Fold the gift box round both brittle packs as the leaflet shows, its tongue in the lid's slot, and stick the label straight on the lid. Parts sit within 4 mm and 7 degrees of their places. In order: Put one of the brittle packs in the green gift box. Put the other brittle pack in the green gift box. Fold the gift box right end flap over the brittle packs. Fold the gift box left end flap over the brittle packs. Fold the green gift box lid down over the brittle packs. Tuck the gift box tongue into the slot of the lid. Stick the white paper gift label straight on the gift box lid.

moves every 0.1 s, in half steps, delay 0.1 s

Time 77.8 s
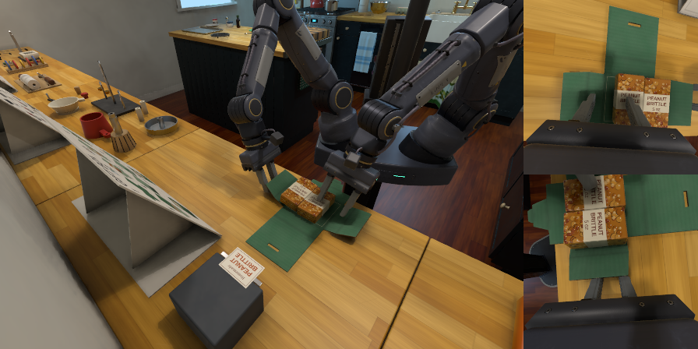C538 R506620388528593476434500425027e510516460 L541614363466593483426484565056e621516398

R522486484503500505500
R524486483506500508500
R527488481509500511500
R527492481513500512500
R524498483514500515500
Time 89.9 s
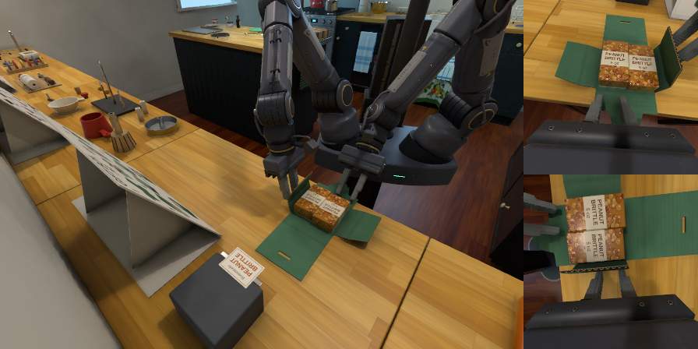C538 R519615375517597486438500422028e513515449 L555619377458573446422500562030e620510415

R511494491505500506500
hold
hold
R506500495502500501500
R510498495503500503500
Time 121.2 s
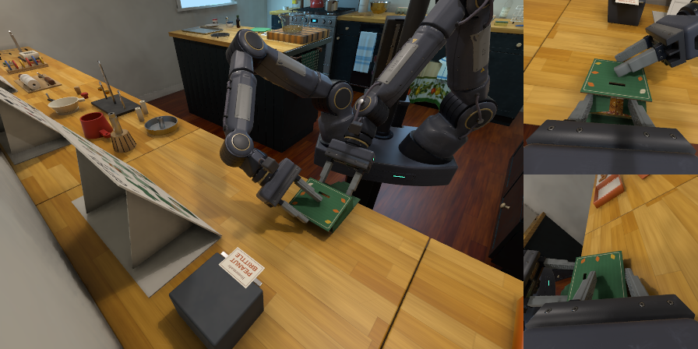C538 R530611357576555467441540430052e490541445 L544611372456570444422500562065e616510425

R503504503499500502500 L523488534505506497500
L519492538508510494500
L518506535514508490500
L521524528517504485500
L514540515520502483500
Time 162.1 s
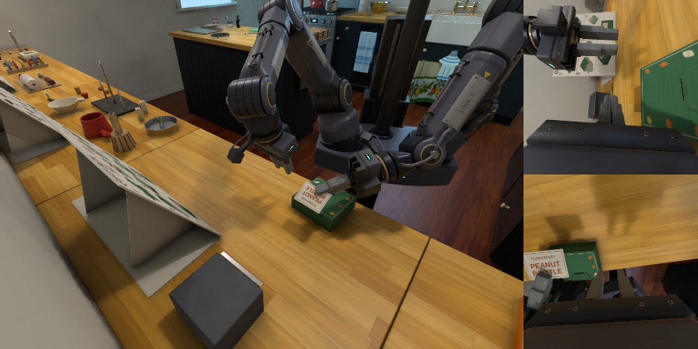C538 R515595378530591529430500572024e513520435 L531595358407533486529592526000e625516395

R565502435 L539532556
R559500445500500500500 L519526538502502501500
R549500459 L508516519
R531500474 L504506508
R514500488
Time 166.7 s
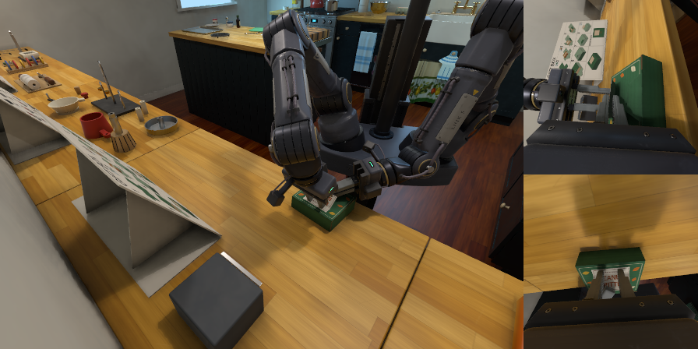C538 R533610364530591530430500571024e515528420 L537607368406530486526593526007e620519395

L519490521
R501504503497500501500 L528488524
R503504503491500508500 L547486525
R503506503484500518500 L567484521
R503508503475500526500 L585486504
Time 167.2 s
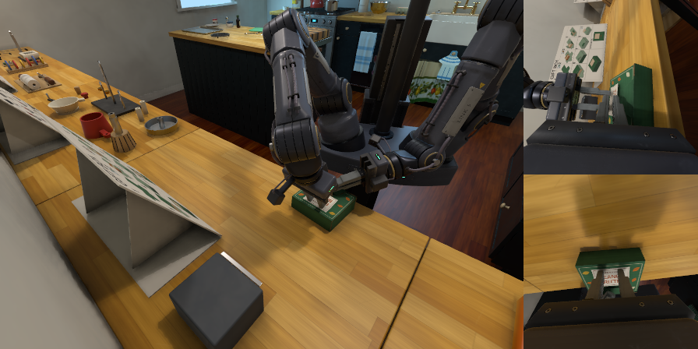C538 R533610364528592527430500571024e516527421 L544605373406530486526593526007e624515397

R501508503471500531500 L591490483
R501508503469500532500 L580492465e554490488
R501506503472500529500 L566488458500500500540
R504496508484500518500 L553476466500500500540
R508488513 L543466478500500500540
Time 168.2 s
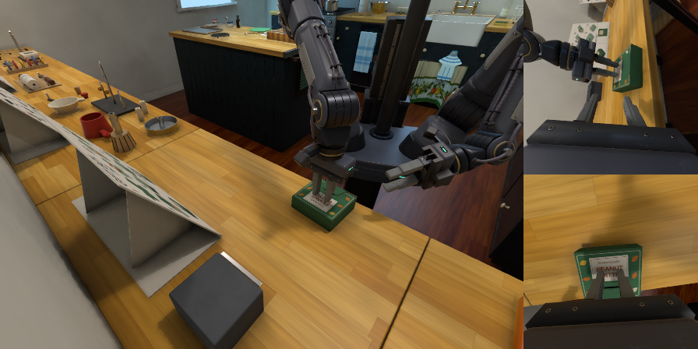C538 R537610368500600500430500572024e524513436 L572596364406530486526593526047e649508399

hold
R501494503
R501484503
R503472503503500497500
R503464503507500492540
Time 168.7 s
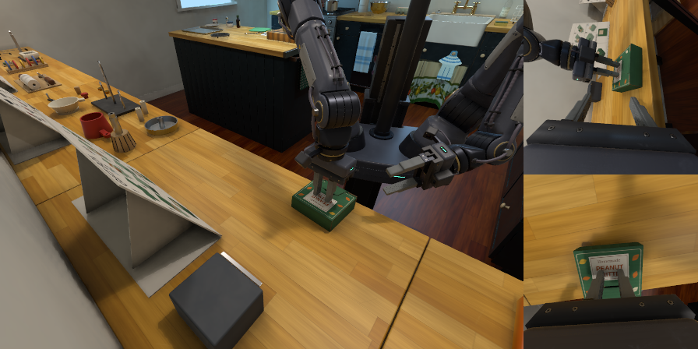C538 R537610369500600501430500571024e524513436 L572596364406530486526593526070e648508399

R494450494514500483540
R482438484522500478540e477522474
R471438472524500476540
R464448468522500478540
R471460472518500483500
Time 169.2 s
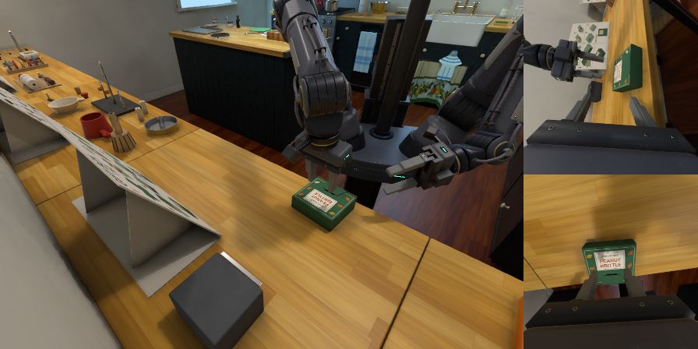C538 R534597365515598514430500572054e521517432 L571596364406530486526593526070e648508398

R483472482512500487500
R494486492506500494500
hold
hold
hold
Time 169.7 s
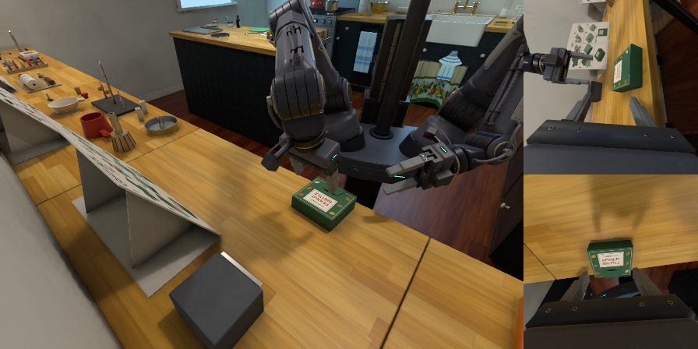C538 R529590361525594524430500572080e519523424 L571596364406530486526593526070e648508398

hold
L500498500
hold
L499500502
hold
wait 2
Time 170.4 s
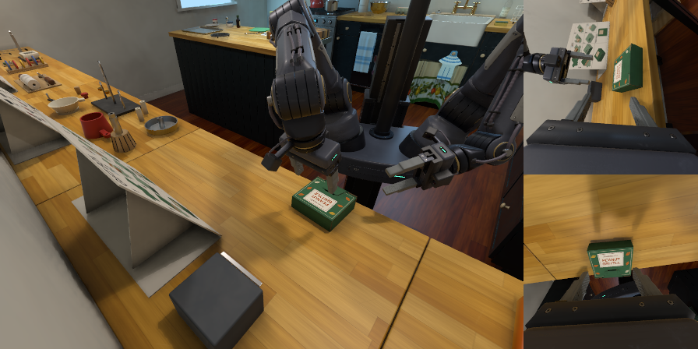C538 R529590360525594524430500572080e519523424 L571596364406530486526593526070e648508398

hold
hold
hold
hold
hold
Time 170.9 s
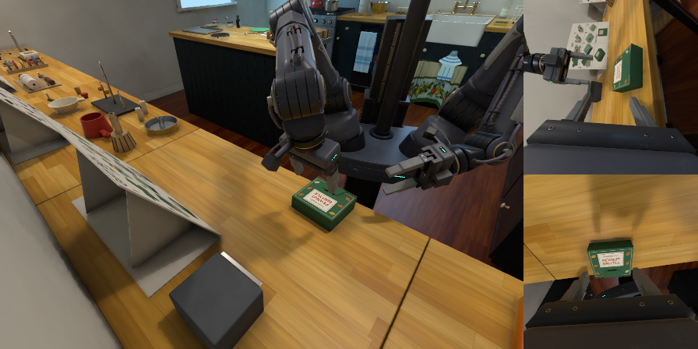C538 R529590360525594524430500572080e519523424 L571596364406530486526593526070e648508398

hold
hold
hold
hold
hold
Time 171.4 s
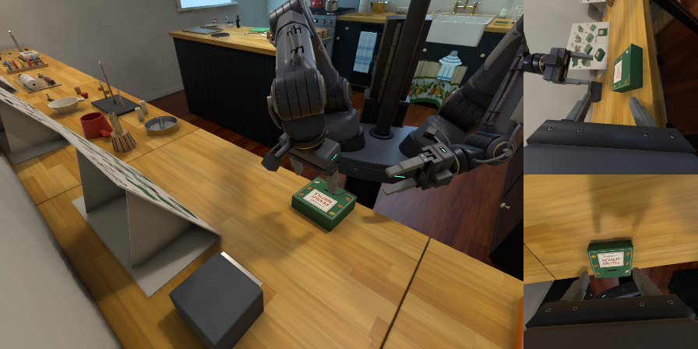C538 R529590360525594524430500572080e519523424 L571596364406530486526593526070e648508398

done
